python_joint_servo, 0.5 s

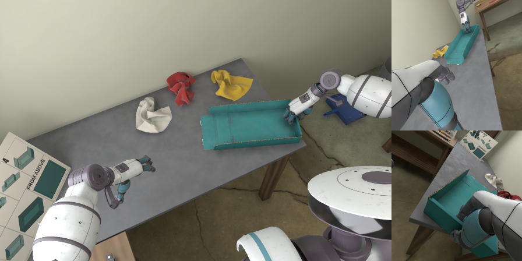R joints 86 58 -69 94 105 -64 -62, 687 -269 775, -1 -1 -100, 5 100 -1, 3, tips 23 49 152, 30 74 155, 6 71 153. L joints 62 100 -44 116 121 -48 -51, 533 471 934, 0 0 -100, -56 83 0, 119, tips 22 20 148, 30 -137 150, 6 -137 151. Torso joints 402. Base. Camera 47 354 2007, 51 -12 -85, -29 -96 -4
right.servo_j([1.510, 1.010, -1.199, 1.641, 1.827, -1.120, -1.090])
right.gripper.move(0.003)
right.move_thumb(0.023, 0.049, 0.152)
right.move_index(0.030, 0.074, 0.155)
right.move_middle(0.006, 0.071, 0.153)
left.servo_j([1.075, 1.743, -0.770, 2.022, 2.113, -0.841, -0.883])
left.gripper.move(0.119)
left.move_thumb(0.022, 0.020, 0.148)
left.move_index(0.030, -0.137, 0.150)
left.move_middle(0.006, -0.137, 0.151)
torso.move(0.402)
base.move(0.000, 0.000, 0.000)

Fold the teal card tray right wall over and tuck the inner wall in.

right.servo_j([1.638, 1.042, -1.382, 1.660, 1.892, -1.021, -1.077])
right.gripper.move(0.000)
right.move_thumb(0.025, 0.069, 0.144)
right.move_index(0.029, 0.060, 0.150)
right.move_middle(0.007, 0.067, 0.152)
left.servo_j([1.077, 1.745, -0.768, 2.024, 2.114, -0.841, -0.882])
left.move_thumb(0.021, 0.021, 0.148)
left.move_middle(0.006, -0.138, 0.151)
torso.move(0.401)
